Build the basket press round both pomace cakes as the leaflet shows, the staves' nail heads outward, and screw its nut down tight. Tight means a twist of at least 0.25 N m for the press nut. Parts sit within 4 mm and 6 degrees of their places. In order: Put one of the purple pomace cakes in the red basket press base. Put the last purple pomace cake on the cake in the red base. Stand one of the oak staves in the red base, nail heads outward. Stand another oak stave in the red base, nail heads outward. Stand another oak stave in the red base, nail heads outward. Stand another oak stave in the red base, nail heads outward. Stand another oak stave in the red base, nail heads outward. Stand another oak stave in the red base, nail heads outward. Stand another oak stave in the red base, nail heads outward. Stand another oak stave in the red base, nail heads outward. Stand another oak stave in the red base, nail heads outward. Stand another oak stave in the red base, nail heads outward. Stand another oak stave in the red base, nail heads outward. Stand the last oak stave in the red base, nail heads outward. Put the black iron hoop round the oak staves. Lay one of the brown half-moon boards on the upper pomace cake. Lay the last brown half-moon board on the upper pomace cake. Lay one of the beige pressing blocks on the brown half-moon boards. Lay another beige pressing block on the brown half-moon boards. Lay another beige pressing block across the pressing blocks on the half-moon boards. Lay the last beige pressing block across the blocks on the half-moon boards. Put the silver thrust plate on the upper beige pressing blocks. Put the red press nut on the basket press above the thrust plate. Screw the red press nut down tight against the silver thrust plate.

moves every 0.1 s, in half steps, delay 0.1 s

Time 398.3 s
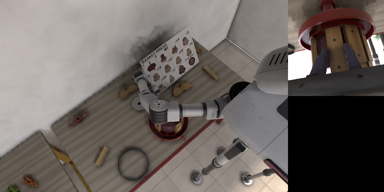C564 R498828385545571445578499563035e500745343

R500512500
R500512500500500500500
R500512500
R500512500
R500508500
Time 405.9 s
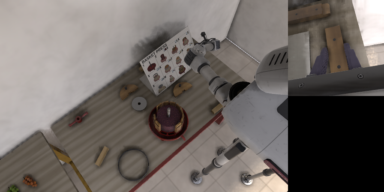C564 R569854519454570554576500565035e550762429

R522456511
R528426513
R525402508
R516388500e485426497
R504380489e477420490
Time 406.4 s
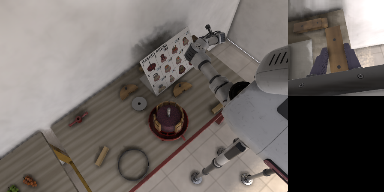C564 R575833521454570554576500565035e549750430

R495376481499500498500e468414480
R488376476
R484378474497498500500
R479382471
R472386466499498498500
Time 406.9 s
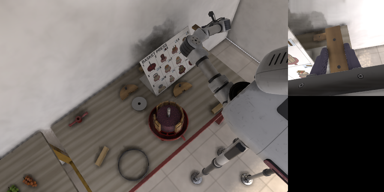C564 R572800514454571553576500565035e540728422

R467390460497498497500
R465392454e453460445
R462396446496498498500e441492443
R454402440495498497500e444490437
R447408432495498497500e443496433
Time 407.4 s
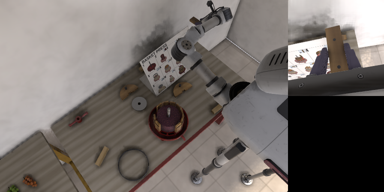C564 R562771501456574551575499566035e526718407

R441416421493496495500e444492424
R432432413492496493500e447484412
R427450407491496492500
R425466401490494490500
R425480398487492487500
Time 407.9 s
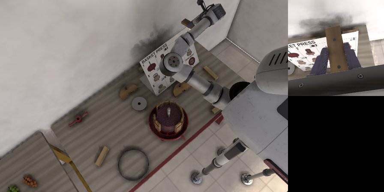C564 R545754477459580544573499568035e512715382

R427490397484492487500
R427496397483494485500
R424498397483492483500
R423500395482490481500e484512392
R424504394481490479500
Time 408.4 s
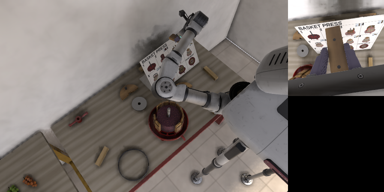C564 R525753449469590529568500573035e504718353

R429506396480490478500
R429512396479490474500
R427520397477488472500e510504417
R431530399476488470500e515496426
R439538403475488469500e518490436
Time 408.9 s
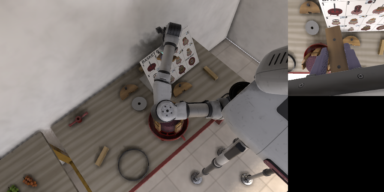C564 R506757421490599508561500579035e505722330

R444552409476486468500e513502449
R448562413478486466500e507514461
R456572420478488466500e507504474
R459582427479488468500e503506487
R464590436480488469500e496520495
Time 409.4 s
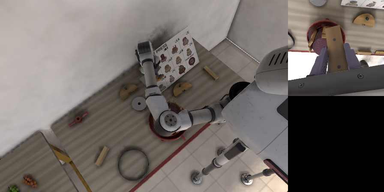C564 R494772400519598489552499585035e507723321

R469598440482488468500e491528505
R473602445482488468500e489534509
R478606448486490470500e485534520
R485610453487490472500
R492612458487490472500e483564524
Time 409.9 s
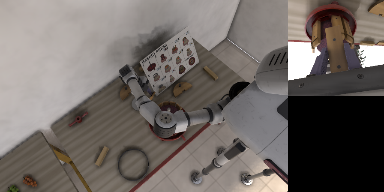C564 R486799385548585479542499591035e505730323

R502606465487492474500e485554530
R510590468489494480500e491546520
R517566476494496487500
R517538483498498494500
R515518490499498498500
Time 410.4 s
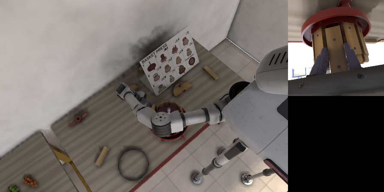C564 R489824376565571475536500593035e502746327

R511506494
R505502496
R500500500
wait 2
R500500500
R502500499
R506498498499500498500
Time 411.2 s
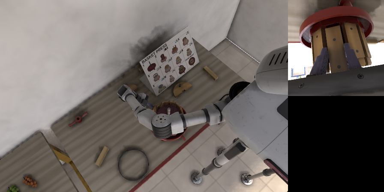C564 R490825375566571475535500594035e502746326

R506500498
R506504498
R504506499
R501508502
R498510501
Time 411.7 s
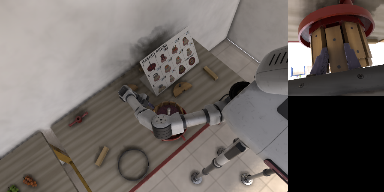C564 R491826375566571475535500594035e502747326

R498510501
R500510500
R500512500
R500514500
R501514502
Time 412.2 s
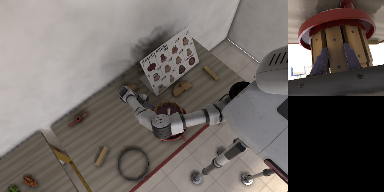C564 R491829375566571475535500594035e502749327

R501512502
R500510500
R500510500
R501506502
R501502502
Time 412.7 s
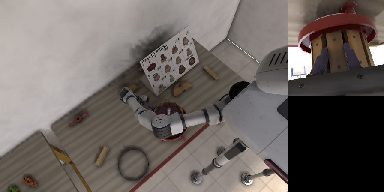C564 R491832375566571475535500594035e502750327

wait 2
R501500502502500499514
R501500502502500499504
R494500505
R480496511
R469480515503498507500
R463458517509496524500
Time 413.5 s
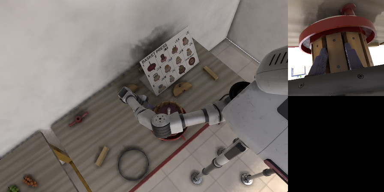C564 R489831377566571475535500594039e502750329

R467442516513492538500
R477438516515490547500
R486440514517488553500
R491440515517486553500
R497434515514482553500
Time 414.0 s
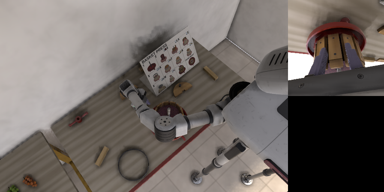C564 R482816381533594490527500596039e509728314

R505430522511476548500e546424455
R517420527506472536500e535456464
R528408531502468519500e519492472
R530402530501466504500e504510486
R529400526501468494500e501496502
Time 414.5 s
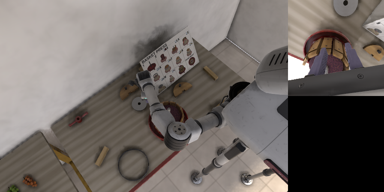C564 R486796387502600500505500600039e516718306

R525410521500470487500e498492510
R522426518501474482500e489510512
R517450515503482482500e489514509
R510470510501488486500e495502507
R507486505501492492500e497500505
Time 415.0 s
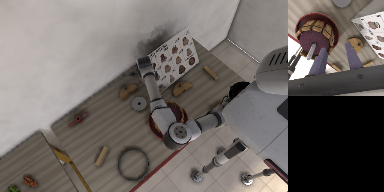C564 R492774393512599504479499598039e515718307

R503494503
hold
hold
B500500499
B502497492
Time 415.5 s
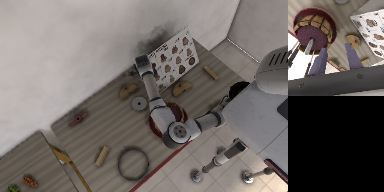C564 R493773394515599504477500597039e515718307

B506492480
R501502502 B511487465
B515482451
B518478441
B520475435
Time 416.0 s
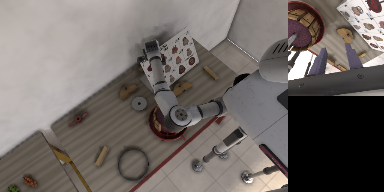C564 R510773422516599502491499600039e519719333

B520473432
B520473432
B519475435
B517478442
B514482452
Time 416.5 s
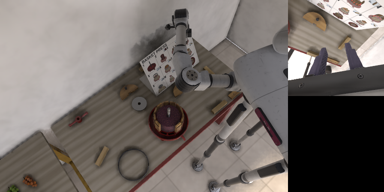C564 R548773464515599498516500599039e535719376

B510487464
B506492478
hold
hold
B500500500
